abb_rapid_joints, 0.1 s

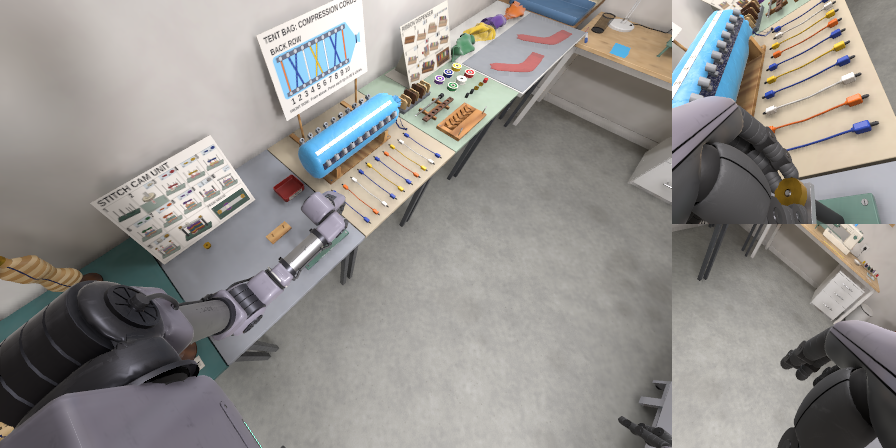R joints -8 59 125 41 -69 32, 455 -425 329, 0 0 -100, 100 0 0, 96, tips 15 -12 123, 26 105 124, 5 106 125, -16 106 122, -40 102 103. L joints 8 8 87 -7 -61 25, 528 365 128, 0 0 -100, -93 -38 0, 18, tips 15 -29 124, 22 -63 125, 5 -62 125, -12 -43 56, -28 -40 51. Torso joints 802. Base. Head 45 62. Camera 205 45 916, 33 33 -88, 71 -71 0
T_ROB_R: MoveAbsJ [-7.7,58.5,124.9,40.6,-68.6,31.6], vmax, fine, tool0;
T_ROB_R: g_MoveTo 96.0;
T_ROB_R: Set_thumb [15.0,-12.0,123.1];
T_ROB_R: Set_index [25.9,105.4,124.4];
T_ROB_R: Set_middle [5.0,106.2,125.3];
T_ROB_R: Set_ring [-16.1,106.2,121.7];
T_ROB_R: Set_little [-39.7,102.0,103.2];
T_ROB_L: MoveAbsJ [8.1,8.2,86.8,-6.5,-60.9,24.8], vmax, fine, tool0;
T_ROB_L: g_MoveTo 18.3;
T_ROB_L: Set_thumb [15.1,-29.2,124.4];
T_ROB_L: Set_index [21.9,-63.3,125.2];
T_ROB_L: Set_middle [5.0,-61.6,125.4];
T_ROB_L: Set_ring [-11.8,-42.8,55.7];
T_ROB_L: Set_little [-27.8,-40.3,50.9];
Set_torso [801.7];
Set_base [0.0,0.0,0.0];
Set_head [45.0,62.1];

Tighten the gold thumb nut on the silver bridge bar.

T_ROB_R: MoveAbsJ [-7.7,58.4,124.9,40.6,-68.7,31.6], vmax, fine, tool0;
T_ROB_L: MoveAbsJ [7.9,12.8,88.4,9.1,-60.0,6.3], vmax, fine, tool0;
T_ROB_L: g_MoveTo 3.8;
T_ROB_L: Set_thumb [16.7,-46.8,119.2];
T_ROB_L: Set_index [20.9,-54.5,122.4];
T_ROB_L: Set_middle [5.0,-53.8,122.4];
T_ROB_L: Set_ring [-11.6,-42.4,56.0];
T_ROB_L: Set_little [-27.5,-39.9,51.2];
Set_base [0.1,0.0,0.0];
Set_head [45.2,61.9];
